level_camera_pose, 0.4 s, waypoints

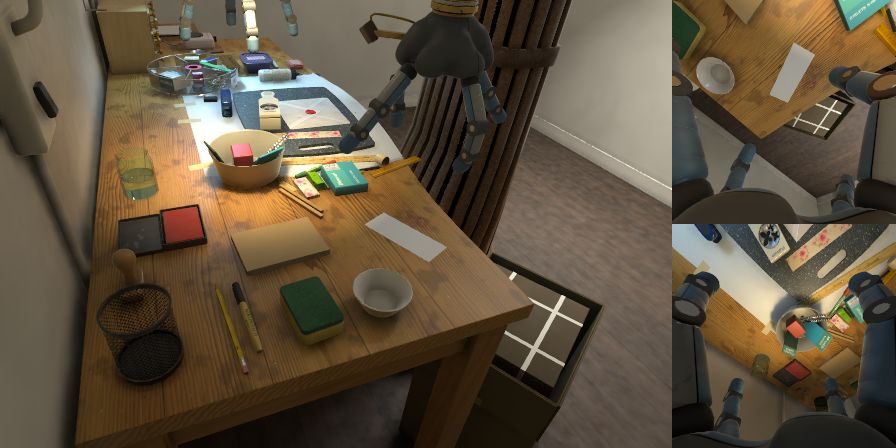R -183 212 936, 0 100 0, 36 0 -93, 195, tips 0 -110 179, 109 0 179, 0 109 179, -109 0 179. L 157 282 611, 0 100 0, -47 0 88, 141, tips 0 84 179, 145 0 159, 0 -76 179, -145 0 159. Camera 489, 3 60 80, 100 -5 0
R454553484500600500536500407195t500500500i500500500m500500500r500500500 L539571403500600500453500588141t500500500i500500500m500500500r500500500

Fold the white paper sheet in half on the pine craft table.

L539575404500600500449500586112t500487500i501500500m500519500r499500500
